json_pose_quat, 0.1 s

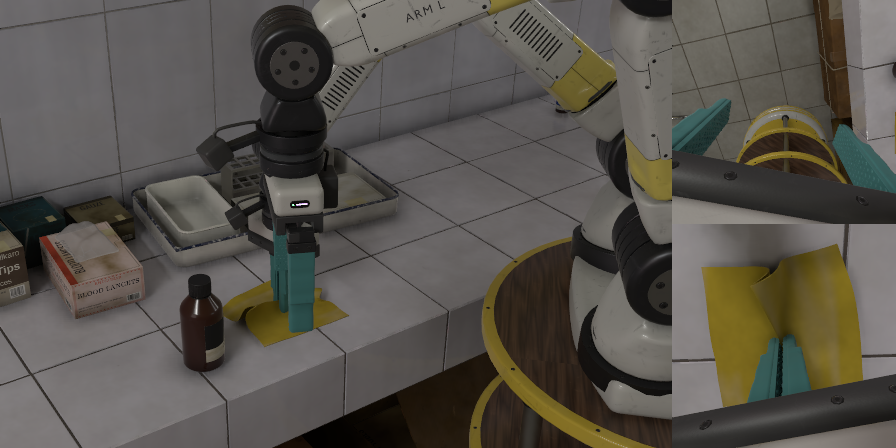R 599 -41 13, 0 0 -100, 83 -55 0, 2. L 500 344 292, 0 0 -100, 35 -94 0, 110. Camera 313 1186 841, 14 -87 -48, -98 -17 2
{"right": {"position": [0.599, -0.041, 0.013], "rotation": [0.002, -0.882, -0.472, -0.001], "gripper": 0.002}, "left": {"position": [0.500, 0.344, 0.292], "rotation": [0.000, 0.984, 0.176, -0.002], "gripper": 0.110}}

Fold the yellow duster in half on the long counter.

{"right": {"position": [0.608, -0.049, 0.028], "rotation": [-0.005, -0.885, -0.466, -0.003], "gripper": 0.004}}
